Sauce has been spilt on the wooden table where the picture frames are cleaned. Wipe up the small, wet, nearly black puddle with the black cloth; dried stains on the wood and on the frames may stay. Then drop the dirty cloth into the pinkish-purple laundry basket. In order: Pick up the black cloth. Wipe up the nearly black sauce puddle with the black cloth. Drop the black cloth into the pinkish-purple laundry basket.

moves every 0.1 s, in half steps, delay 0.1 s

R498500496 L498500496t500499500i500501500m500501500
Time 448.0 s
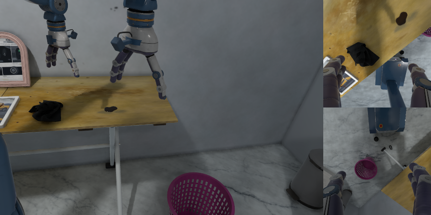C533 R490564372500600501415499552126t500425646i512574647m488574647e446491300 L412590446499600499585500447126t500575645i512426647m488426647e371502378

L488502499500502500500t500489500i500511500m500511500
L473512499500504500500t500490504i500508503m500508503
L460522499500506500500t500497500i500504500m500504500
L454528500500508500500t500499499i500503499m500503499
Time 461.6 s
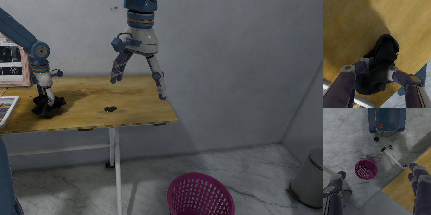C533 R490564371500600501415499552126t500425646i512574647m488574647e446491300 L391631447500600500572500431004t500516642i512494646m488495643e356516395

L508466506504498498500m500516491
L514468508505498497500
L519470512507496495500
L528472519505496494500
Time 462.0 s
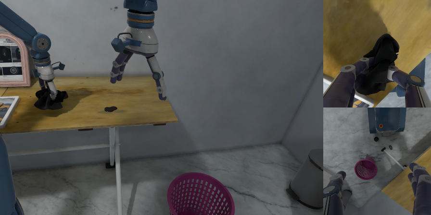C533 R490564371500600501415499552126t500425646i512574647m488574647e446491300 L394624449502600503573501431004t500516642i512494646m488495643e357513392

L536474526505496494500
L542478528508496493500
L545480527508496493500
L547482527508496493500
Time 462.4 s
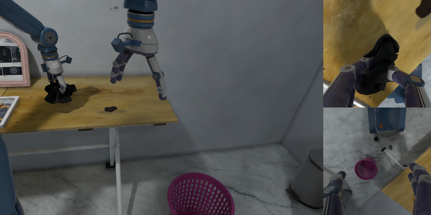C533 R490564371500600501415499552126t500425646i512574647m488574647e446491300 L403619455506599508575501434004t500516642i512494646m488495643e362512391

L546488526508496493500
L543494523508496493500
L538500522506496492500
L537502521506496492500
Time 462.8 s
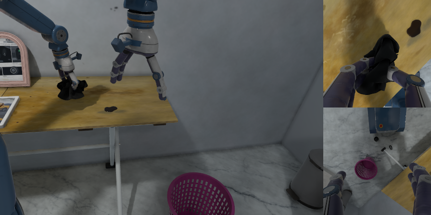C533 R490564371500600501415499552126t500425646i512574647m488574647e446491300 L414617462510599513577501436004t500515642i512494646m488495643e371514391

L536502518508496493500
L536504518507498495500
L536508516507498495500
L535512514507498495500
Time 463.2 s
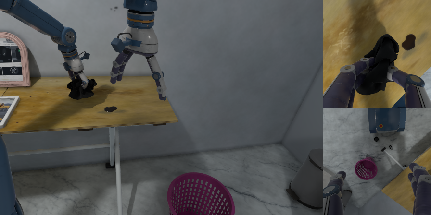C533 R490564371500600501415499552126t500425646i512574647m488574647e446491300 L423619467513598518578501437004t500515642i512494646m488495643e377518393

L532510515507498495500
L526508513505498497500
L525510510504498495500
L524510508504498495500
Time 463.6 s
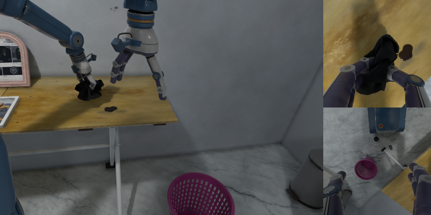C533 R490564371500600501415499552126t500425646i512574647m488574647e446491300 L430621470516596521579501439004t500515642i512494646m488495643e382523394

L519510508505498497500
L510504503
hold
hold
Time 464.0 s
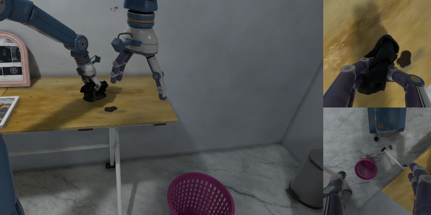C533 R490564371500600501415499552126t500425646i512574647m488574647e446491300 L434624472517596524580501440004t500515642i512494646m488495643e386526395

hold
hold
hold
hold
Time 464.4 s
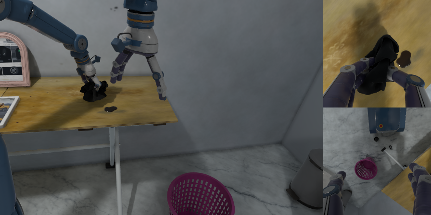C533 R490564371500600501415499552126t500425646i512574647m488574647e446491300 L434623472517596524580501439004t500515642i512494646m488495643e386526395

L498502496
L501506496
L504508495500498500500
L505508497
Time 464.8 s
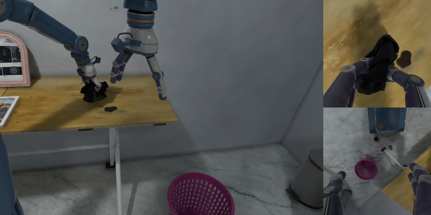C533 R490564371500600501415499552126t500425646i512574647m488574647e446491300 L434625472517596524580501440004t500515642i512494646m488495643e386527395

L504508498
L502508497
L502508497498500499500
L502506497
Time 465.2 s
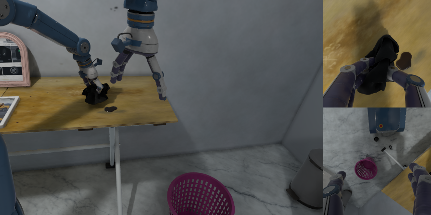C533 R490564371500600501415499552126t500425646i512574647m488574647e446491300 L436627473517596524580501440004t500515642i512494646m488495643e387529395

L502506497
L504508495
L504508495
L501506496499500502500
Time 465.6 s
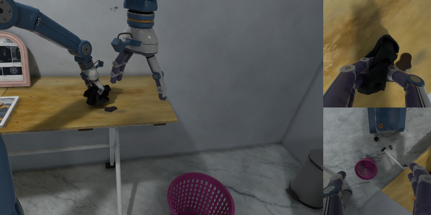C533 R490564371500600501415499552126t500425646i512574647m488574647e446491300 L437629473517596523580500440004t500515642i512494646m488495643e388531396

L501506496
L501508496
L501510496
L501508496
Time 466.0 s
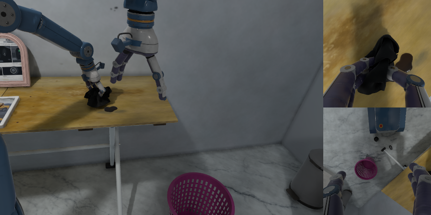C533 R490564371500600501415499552126t500425646i512574647m488574647e446491300 L438631473517596522580500440004t500515642i512494646m488495643e390533396

L504508495
L504508495
L501508496499498502500
L501508496
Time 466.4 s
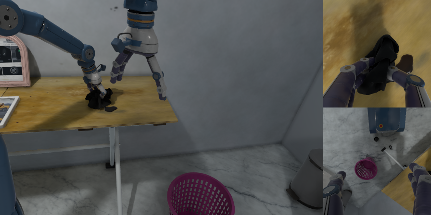C533 R490564371500600501415499552126t500425646i512574647m488574647e446491300 L439634473516596522580500440004t500515642i512494646m488495643e391535397

L501506496500500500500
L499506494
L499508494
L499508494
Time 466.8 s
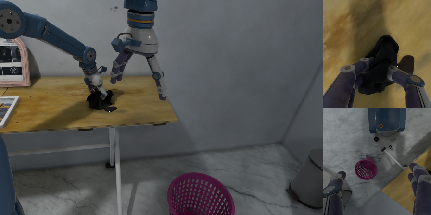C533 R490564371500600501415499552126t500425646i512574647m488574647e446491300 L440636473516596521580500440004t500515642i512494646m488495643e392537397

L499506494
L499504494
L497504495
L497504495
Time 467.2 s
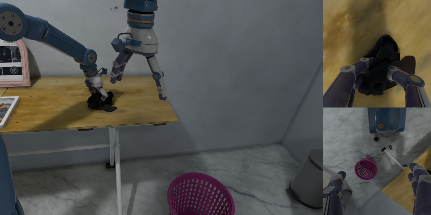C533 R490564371500600501415499552126t500425646i512574647m488574647e446491300 L440638473516596522580500440004t500515642i512494646m488495643e392538397

L495506493
L497506495
L497504495
L497504495
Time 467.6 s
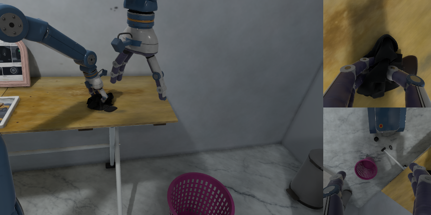C533 R490564371500600501415499552126t500425646i512574647m488574647e446491300 L440639472516596522580500440004t500515642i512494646m488495643e392539398

L497506495
L498506496
R498500496 L497498495
L497496495
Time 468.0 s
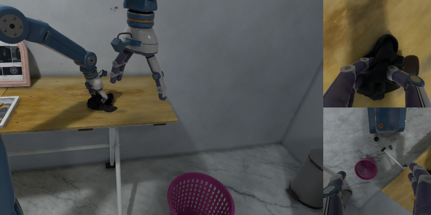C533 R490564371500600501415499552126t500425646i512574647m488574647e446491300 L440640472516596522580500440003t500515642i512494646m488496643e393540398

R498500499
hold
hold
hold
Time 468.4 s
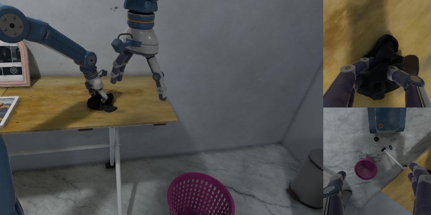C533 R490565371500600501415499552126t500425646i512574647m488574647e446491300 L440640472516596522580500440003t500515642i512494646m488496643e392540398

hold
hold
hold
hold
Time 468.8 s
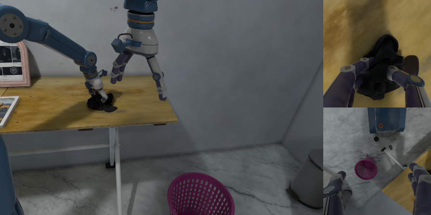C533 R490565371500600501415499552126t500425646i512574647m488574647e446491300 L440640472516596522580500440003t500515642i512494646m488496643e392540398

hold
hold
hold
hold
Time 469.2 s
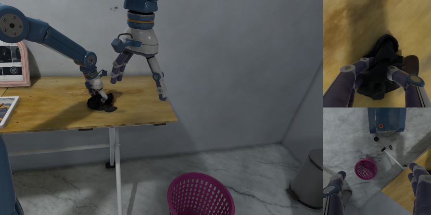C533 R490565371500600501415499552126t500425646i512574647m488574647e446491300 L440640472516596522580500440003t500515642i512494646m488496643e392540398

hold
hold
hold
hold
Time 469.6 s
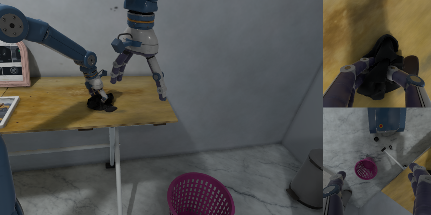C533 R490565371500600501415499552126t500425646i512574647m488574647e446491300 L440640472516596522580500440003t500515642i512494646m488496643e392540398

hold
hold
hold
L498500496
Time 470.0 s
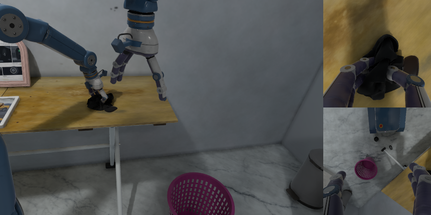C533 R490565371500600501415499552126t500425646i512574647m488574647e446491300 L440640472516596522580500440003t500515642i512494646m488496643e392540398

L502500494
L506502492
L509502489
L510502487
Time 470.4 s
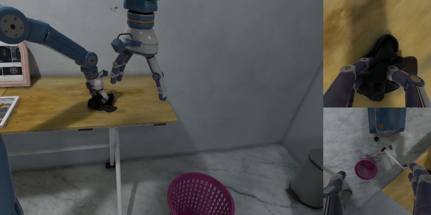C533 R490565371500600501415499552126t500425646i512574647m488574647e446491300 L441640472516596522580500440003t500515642i512494646m488495643e393540398

L511502489
L513502490
L513502487
L514502485
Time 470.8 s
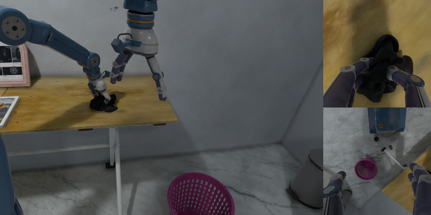C533 R490565371500600501415499552126t500425646i512574647m488574647e446491300 L444640471516596522580500440003t500515642i512494646m488495643e395541397

L515502487
L517504485
L517504485
L517502485
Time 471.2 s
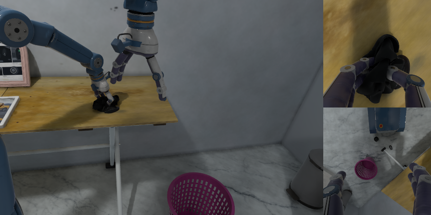C533 R490565371500600501415499552126t500425646i512574647m488574647e446491300 L448640469516596522580500440003t500515642i512494646m488495643e397541396

L518504484
L518504484
L516504482
L516504482
